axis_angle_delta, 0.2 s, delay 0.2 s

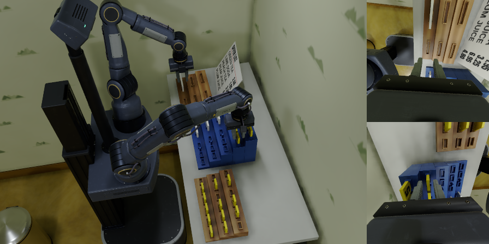R 528 -122 177, 0 0 -100, -100 0 0, 28. L 344 269 183, 0 0 -100, 100 0 0, 28. Base. Camera 267 -1039 1370, 3 66 -75, 99 -13 -8

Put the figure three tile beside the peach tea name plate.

right position: -3.0 -3.8 5.1
left position: 0.0 0.0 0.0
base: 0.0 0.0 0.0
